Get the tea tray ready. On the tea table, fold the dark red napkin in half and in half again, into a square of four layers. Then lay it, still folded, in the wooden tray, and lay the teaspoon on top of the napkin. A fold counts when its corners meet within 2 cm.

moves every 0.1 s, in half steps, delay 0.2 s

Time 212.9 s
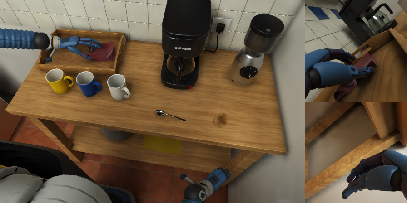C556 R570763316540591514571460558015t515527644i523556642m506556642r489557638e479697187 L409701461557582504419557482054t549442639i524374637m506372642r490437638e279608393

L470486494500496506500t502504501
L468484494500494506500t503506501
L468484494502494506500
L470482492502494506500t501504501
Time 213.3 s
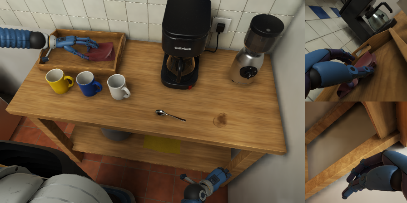C556 R570762316540591514571460558015t515527644i523556642m506556642r489557638e479697187 L404700460554584506418554481056t550444640i524374637m506372642r490439637e276605392

L476484494t500500501
L490488496500498502500
Lt500501500
Lt500503500
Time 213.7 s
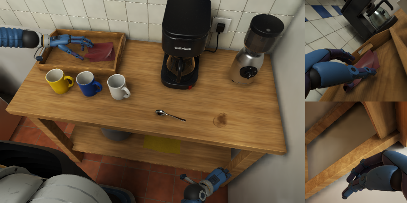C556 R570762316540591514571460558015t515527644i523556642m506556642r489557638e479697187 L398697460551585508417552478059t551447640i524374637m506372642r490439637e270601389

Lt498507502i500506502m500505500r500497500
L500494498t464559501i499519505m500521500r500491500
L500490496t464554501i499521504m500523500
L502484496t472536498i499517502m500519500
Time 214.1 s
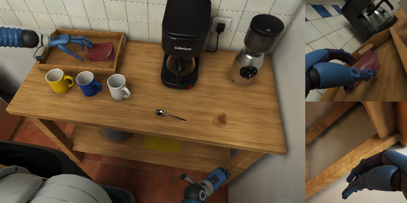C556 R570762316540591514571460558015t515527644i523556642m506556642r489557638e479697187 L398697460551586508417552478062t549454642i524378638m506376642r490437637e270601389

L502492496500498502500i500512501m500511500
L504496496502494502500t495515495i500511500m500510500
L506492494502492502500t498504498i500511500m500510500
L506490492502490500500t499497500i500510500m500510500
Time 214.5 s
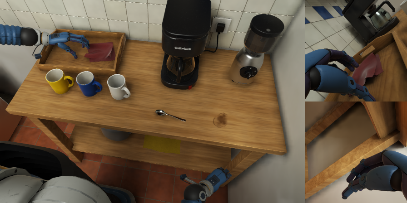C556 R570763316540591514571460558015t515527644i523556642m506556642r489557638e479697187 L399693459551586509417551477078t516494644i523402642m506401642r490430638e270598389

L508488492502490500500t500495500i500510500m500510500
L506490492502492502500t500495500i500510500m500510500
L508490494502492502500t500495500i500510500m500511500
L506494494502492500500t500496500i500511500m500511500
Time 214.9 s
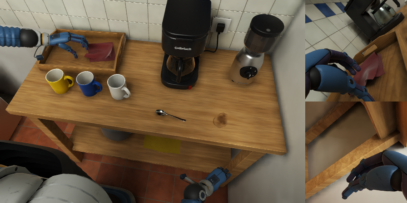C556 R570762316540591514571460558015t515527644i523556642m506556642r489557638e479697187 L400692459549586513419551472061t515491644i523416642m506414642r490430638e267600387

L504496494502494500500i500510500m500511500
L504494496502494500500t500497500i500501500m500499500r500498500
L506494496502492502500t500492501i500502500m500500499r499500500
L506494494502492502500t500501500i500502500m500503500r500501500
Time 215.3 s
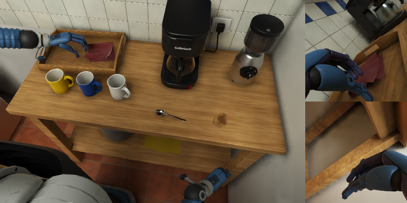C556 R570762316540591514571460558015t515527644i523556642m506556642r489557638e479697187 L401692458548586516420551469042t515485644i523429642m506428642r490430638e266602386

L506494494502494502500t500499500i500503500m500503500r500501500
L506494494502494500500t500505499i500502500m500504500
L506494496502494500500m500502500
L504496496500494500500
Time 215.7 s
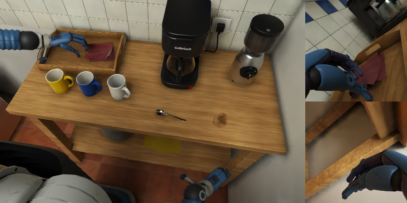C556 R570762316540591514571460558015t515527644i523556642m506556642r489557638e479697187 L402691458546587520421550465038t515483645i523430642m506429642r490430638e264605385

L504494496
hold
hold
L500496498500498500500
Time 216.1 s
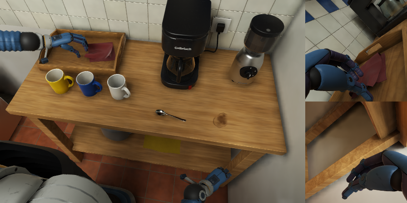C556 R570762316540591514571460558015t515527644i523556642m506556642r489557638e479697187 L403691457545587521422550462038t515485644i523431642m506431642r490430638e264608384

L498498500498496498500
L498500502492492496500
L496500506484484492500
L494500510478478486500
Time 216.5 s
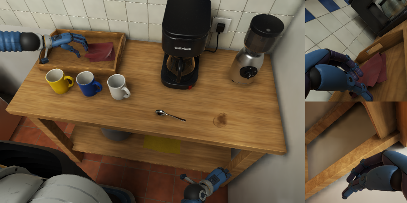C556 R570762316540591514571460558015t515527644i523556642m506556642r489557638e479697187 L403691457546587521423550460038t515485644i523431642m506431642r490430638e263609383

L492502510476476484500
L492502510476476484500
L494502508478474486500
L494504508478474484500
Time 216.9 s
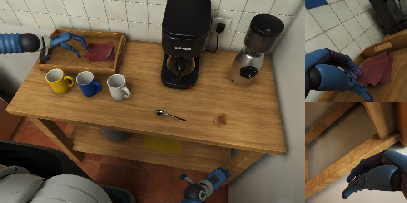C556 R570762316540591514571460558015t515527644i523556642m506556642r489557638e479697187 L402692459551585514435549441038t515485644i523431642m506431642r490430638e262614381

L496504506480472484500
L496504506482472482500
L496506504484472482500
L498506506484470482500
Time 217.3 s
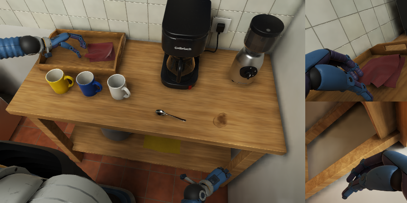C556 R570762316540591514571460558015t515527644i523556642m506556642r489557638e479697187 L401693461558581511454544423038t515485644i523431642m506431642r490430638e260626376

L506506506486472484500
L512506504488476486500
L518502504494484490500
L522498502
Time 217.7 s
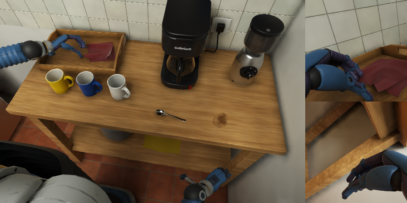C556 R570762316540591514571460558015t515527644i523556642m506556642r489557638e479697187 L402695463565575514475538411038t515485644i523431642m506431642r490430638e261644367

L524496504
L524496502
L522496502
L520496502
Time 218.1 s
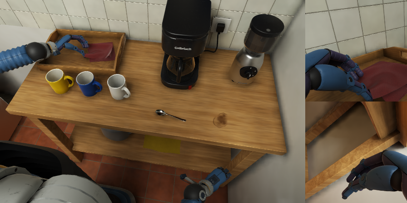C556 R570762316540591514571460558015t515527644i523556642m506556642r489557638e479697187 L406695464566573516481537409038t515485644i523431642m506431642r490430638e265652365

L516496500
L510496498
hold
hold
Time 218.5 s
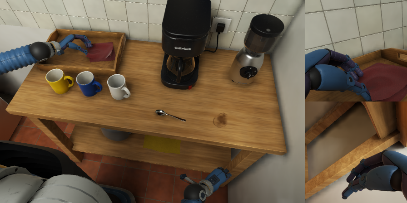C556 R570763316540591514571460558015t515527644i523556642m506556642r489557638e479697187 L410695464566573516481538409039t515485644i523431642m506431642r490430638e268654367

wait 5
L502496500
L506496500
L512496498
L514496496
L516496494e510500508
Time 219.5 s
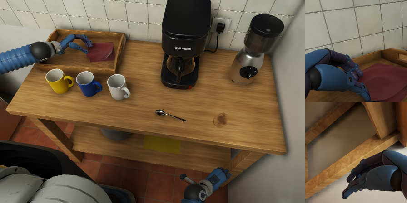C556 R570762316540591514571460558015t515527644i523556642m506556642r489557638e479697187 L410695464566573516481538409039t515485644i523431642m506431642r490430638e269654367

L516496492e508500506
L512496494e508502504
Le506504502
L502496496
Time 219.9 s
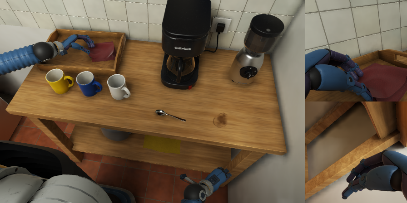C556 R570763316540591514571460558015t515527644i523556642m506556642r489557638e479697187 L413695464566573516481538409039t515485644i523431642m506431642r490430638e271655368

hold
hold
hold
hold
